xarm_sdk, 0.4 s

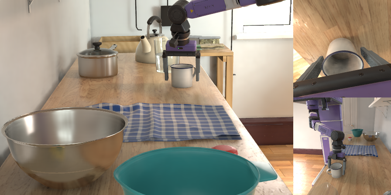R 894 435 36, 24 -5 -97, 20 98 0, 108. Camera -946 603 424, 97 -2 -25, -2 -100 -2
arm.set_servo_cartesian([894.4, 435.4, 35.8, 179.9, 14.0, 168.3])
arm.set_gripper_position(834)

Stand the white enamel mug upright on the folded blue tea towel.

arm.set_servo_cartesian([895.0, 435.5, 35.4, 179.7, 14.0, 168.1])
arm.set_gripper_position(541)
